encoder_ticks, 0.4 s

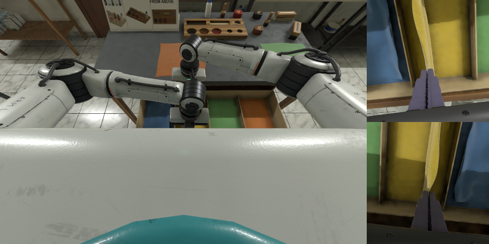R joints 72 11 -88 72 75 -81 -118, 499 -13 745, 0 5 -100, 0 100 5, 2. L joints 69 10 -96 105 69 -89 98, 318 -12 743, -1 5 -100, 1 -100 -5, 2. Torso joints 316. Base. Head 0 66. Camera 130 0 1261, 41 0 -91, 0 -100 0
2865,2170,1046,2868,2901,1130,700,2,2838,2158,951,3242,2828,1037,3158,2,316,0,0,2048,2048,2798

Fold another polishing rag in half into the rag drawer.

2836,2222,1047,2892,2892,1169,674,1,2827,2090,922,3165,2818,1045,3161,1,315,0,0,2048,2048,2798
